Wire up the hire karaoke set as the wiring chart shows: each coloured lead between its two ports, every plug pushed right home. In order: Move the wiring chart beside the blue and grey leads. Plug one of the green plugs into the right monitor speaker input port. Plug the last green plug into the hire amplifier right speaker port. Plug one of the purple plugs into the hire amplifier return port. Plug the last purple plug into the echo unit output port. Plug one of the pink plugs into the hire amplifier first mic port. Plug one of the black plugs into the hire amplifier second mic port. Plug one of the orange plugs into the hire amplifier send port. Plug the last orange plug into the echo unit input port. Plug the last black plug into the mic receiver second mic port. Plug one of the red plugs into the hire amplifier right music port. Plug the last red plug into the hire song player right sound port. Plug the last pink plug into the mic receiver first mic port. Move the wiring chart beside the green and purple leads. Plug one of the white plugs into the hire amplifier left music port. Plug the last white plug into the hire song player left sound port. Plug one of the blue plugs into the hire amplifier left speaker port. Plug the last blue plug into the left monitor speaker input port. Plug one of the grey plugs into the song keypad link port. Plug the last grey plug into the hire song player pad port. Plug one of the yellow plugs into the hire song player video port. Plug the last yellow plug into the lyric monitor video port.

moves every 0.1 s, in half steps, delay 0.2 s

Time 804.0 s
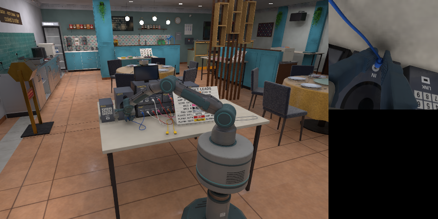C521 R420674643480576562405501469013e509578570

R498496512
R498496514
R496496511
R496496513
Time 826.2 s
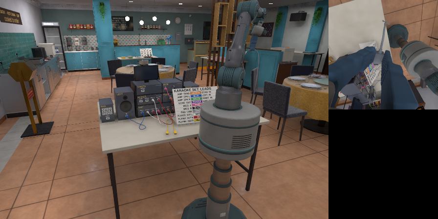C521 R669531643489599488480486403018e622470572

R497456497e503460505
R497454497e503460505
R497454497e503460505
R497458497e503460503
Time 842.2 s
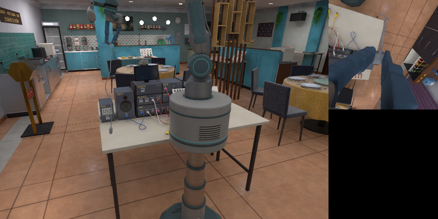C521 R423513537478597511406483469018e531440524

hold
hold
hold
hold
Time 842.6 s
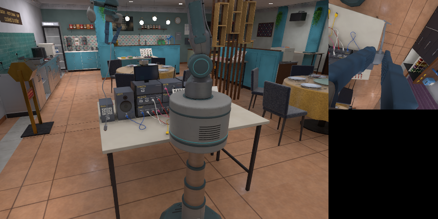C521 R423513537478597511406483469018e531440524

hold
hold
hold
hold
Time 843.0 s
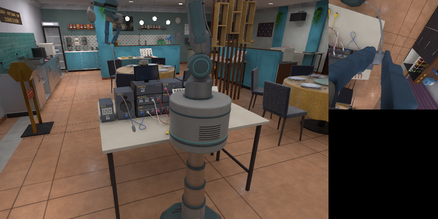C521 R423513537478597511406483469018e531440524

hold
hold
hold
hold
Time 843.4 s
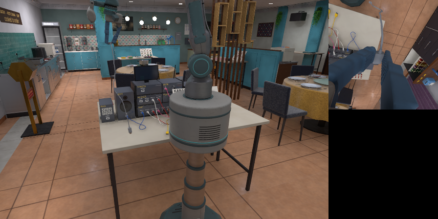C521 R423513537478597511406483469018e531440524

hold
hold
hold
hold
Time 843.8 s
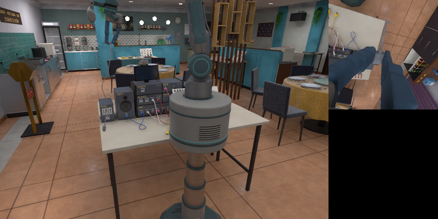C521 R423513537478597511406483469018e531440524

hold
hold
hold
hold
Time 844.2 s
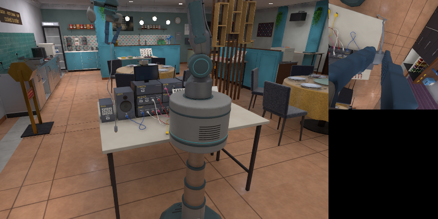C521 R423513537478597511406483469018e531440524

hold
hold
hold
hold
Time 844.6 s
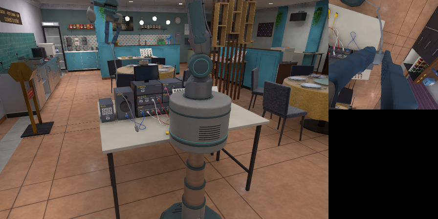C521 R423513537478597511406483469018e531440524

hold
hold
hold
hold
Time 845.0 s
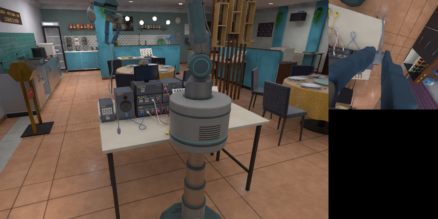C521 R423513537478597511406483469018e531440524

hold
hold
hold
hold
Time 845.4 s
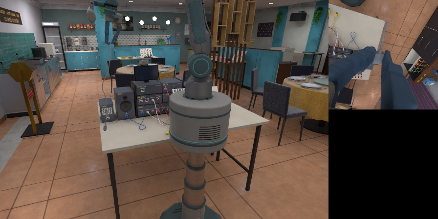C521 R423513537478597511406483469018e531440524

hold
hold
hold
hold
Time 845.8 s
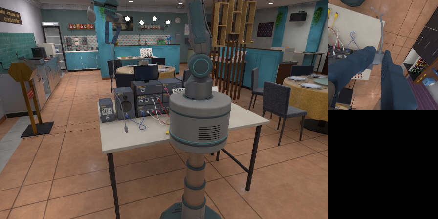C521 R423513537478597511406483469018e531440524

hold
hold
hold
hold
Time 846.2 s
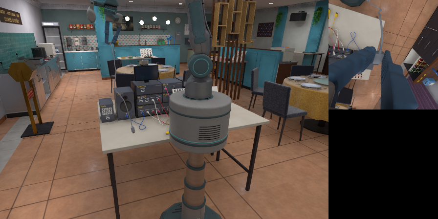C521 R423513537478597511406483469018e531440524

hold
hold
hold
hold
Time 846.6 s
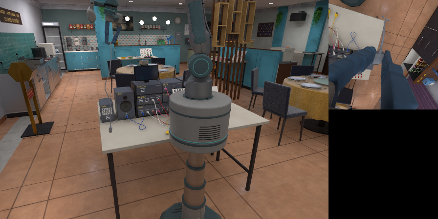C521 R423513537478597511406483469018e531440524

hold
hold
hold
hold
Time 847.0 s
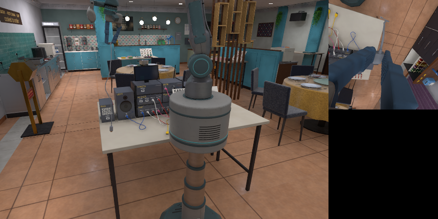C521 R423513537478597511406483469018e531440524

hold
hold
hold
hold
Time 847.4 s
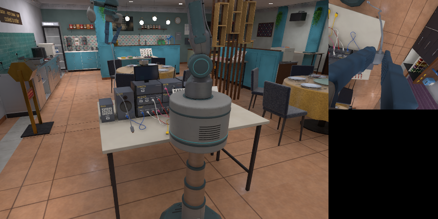C521 R423513537478597511406483469018e531440524

hold
hold
hold
hold
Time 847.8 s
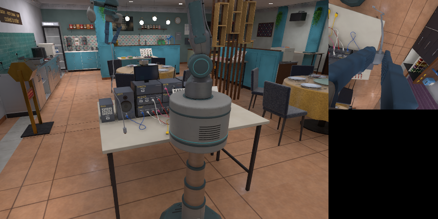C521 R423513537478597511406483469018e531440524

hold
hold
hold
hold
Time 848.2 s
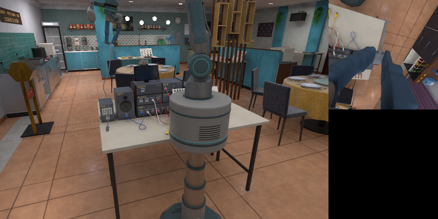C521 R423513537478597511406483469018e531440524

hold
hold
hold
hold
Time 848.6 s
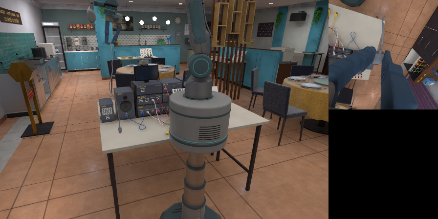C521 R423513537478597511406483469018e531440524

hold
hold
hold
hold
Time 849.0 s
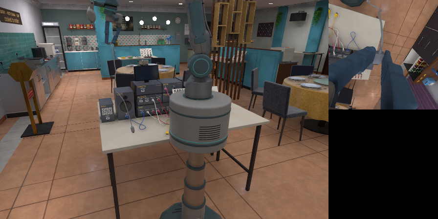C521 R423513537478597511406483469018e531440524

hold
hold
hold
hold
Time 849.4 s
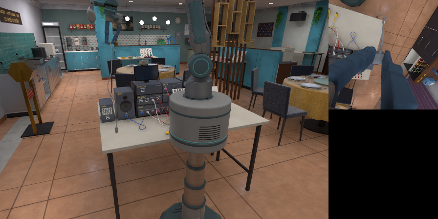C521 R423513537478597511406483469018e531440524

hold
hold
hold
hold
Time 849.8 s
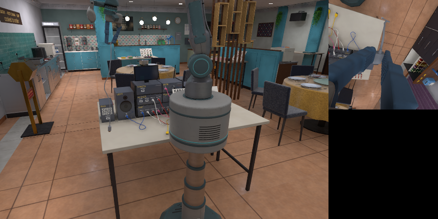C521 R423513537478597511406483469018e531440524

hold
hold
hold
hold
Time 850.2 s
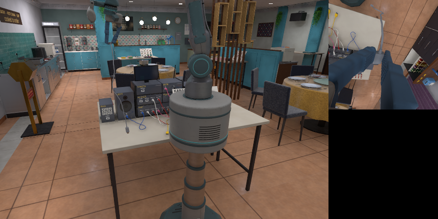C521 R423513537478597511406483469018e531440524

hold
hold
hold
hold
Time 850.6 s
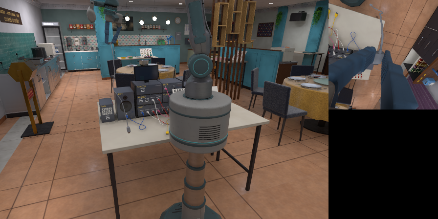C521 R423513537478597511406483469018e531440524

hold
hold
hold
hold
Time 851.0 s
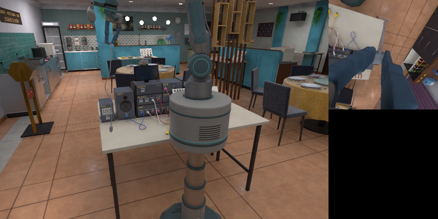C521 R423513537478597511406483469018e531440524

hold
hold
hold
hold
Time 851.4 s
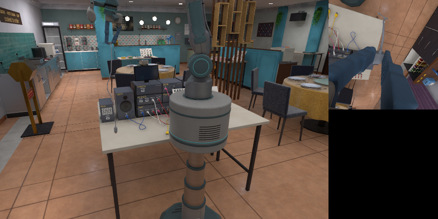C521 R423513537478597511406483469018e531440524

hold
hold
hold
hold
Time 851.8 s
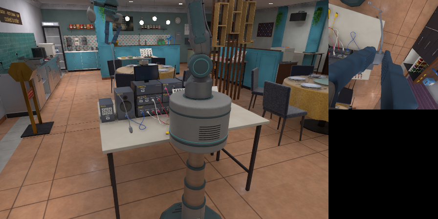C521 R423513537478597511406483469018e531440524

hold
hold
hold
hold
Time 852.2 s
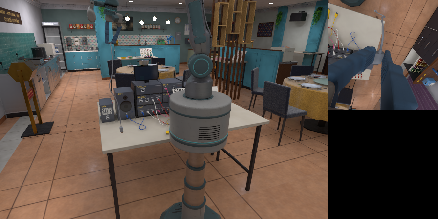C521 R423513537478597511406483469018e531440524

hold
hold
hold
hold
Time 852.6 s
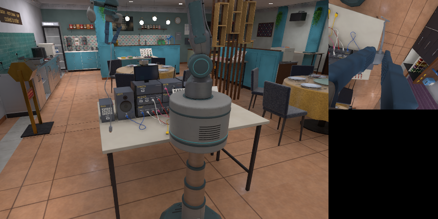C521 R423513537478597511406483469018e531440524

hold
hold
hold
hold
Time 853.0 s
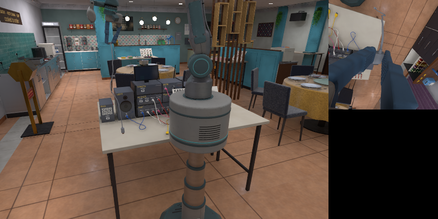C521 R423513537478597511406483469018e531440524

hold
hold
hold
hold
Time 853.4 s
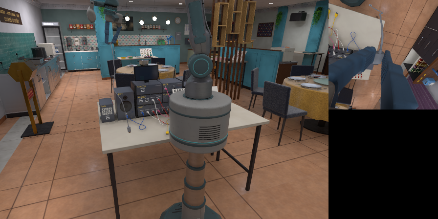C521 R423513537478597511406483469018e531440524

hold
hold
hold
hold
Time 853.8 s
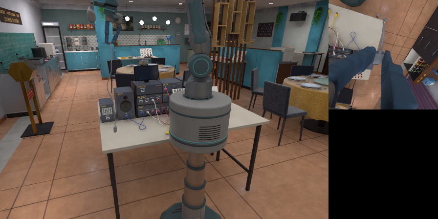C521 R423513537478597511406483469018e531440524

hold
hold
hold
hold
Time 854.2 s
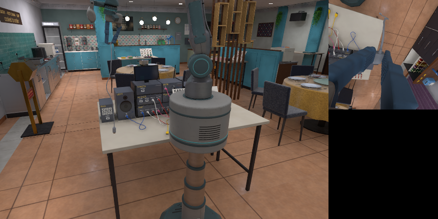C521 R423513537478597511406483469018e531440524

hold
hold
hold
hold
